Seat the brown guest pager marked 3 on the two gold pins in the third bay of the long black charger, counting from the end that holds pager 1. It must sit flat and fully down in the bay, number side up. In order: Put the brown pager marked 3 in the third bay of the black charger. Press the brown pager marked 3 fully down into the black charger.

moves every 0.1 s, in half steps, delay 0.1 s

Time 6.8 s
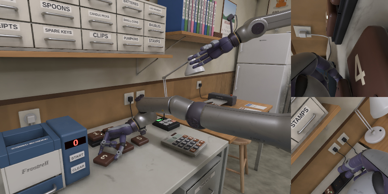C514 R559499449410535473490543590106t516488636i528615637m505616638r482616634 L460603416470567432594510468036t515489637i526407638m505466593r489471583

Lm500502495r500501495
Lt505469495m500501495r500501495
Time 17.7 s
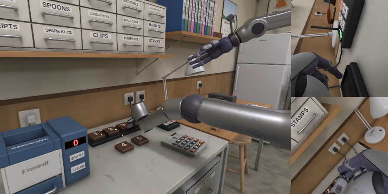C514 R559499449410535473490543590106t516488636i528615637m506616638r482616634 L485595486446566552441513421059t517504637i528394638m506464599r489469588

L516478482495508497500t499503500i500497500
L521460471495508494500
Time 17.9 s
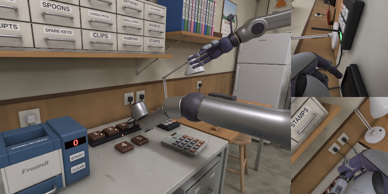C514 R559499449410535473489543590106t516488636i528615637m506616638r482616634 L486594485447567552439513422060t517505637i528394638m506464599r489469588

L528452461495508494500t500502500i500498500
L535434454493508495500t500502500i500497500
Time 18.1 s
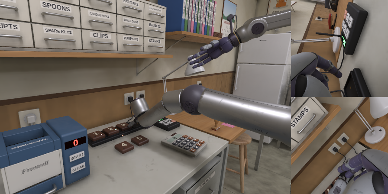C514 R559499449410535473489543590106t516488636i528615637m506616638r482616634 L488589481450569552437513423063t516507637i528391638m505464599r489469588

L539426449492506494500t500502500
L537428452493502495500i500498500
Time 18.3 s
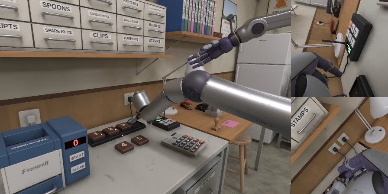C514 R559499449410535473489543590106t516488636i528615637m505616638r482616634 L492582476453571552435512425066t516509637i528389638m506464599r489469588

L533434457495500497500
L527446465495498497500
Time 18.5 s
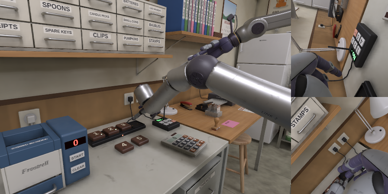C514 R559499449410535473489543590106t516488636i528615637m505616638r482616634 L496575471454573551435512425067t516509637i528388638m506464599r489469588

L523460472
L513480485
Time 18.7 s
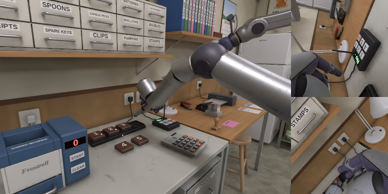C514 R559499449410535473489543590106t516488636i528615637m505616638r482616634 L499569467454574549436511424067t516509637i528388638m505464599r489469588

L503492495497500500500
L500500500
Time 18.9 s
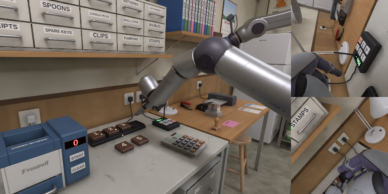C514 R559499449410535473489543590106t516488636i528615637m506616638r482616634 L500568466454574549436511424067t516509637i528388638m505464599r489469588

hold
hold
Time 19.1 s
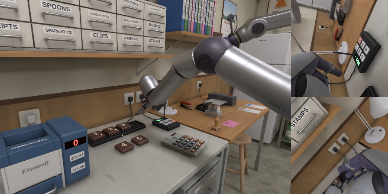C514 R559499449410535473490543590106t516488636i528615637m505616638r482616634 L500568466454574548436510424067t516509637i528388638m505464599r489469588

hold
hold
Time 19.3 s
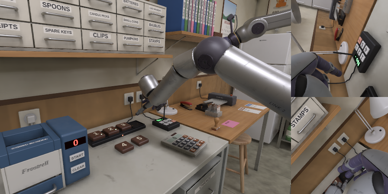C514 R559499449410535473490543590106t516488636i528615637m506616638r482616634 L500568466454574548436510424067t516509637i528388638m506464599r489469588

hold
hold
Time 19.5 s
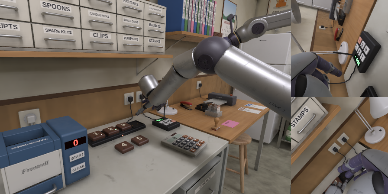C514 R559499449410535473490543590106t516488636i528615637m506616638r482616634 L500568466454574548436510424067t516509637i528388638m505464599r489469588

hold
hold
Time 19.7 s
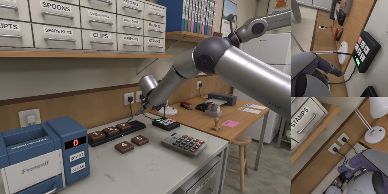C514 R559499449410535473490543590106t516488636i528615637m505616638r482616634 L500568466454574548436510424067t516509637i528388638m506464599r489469588

done
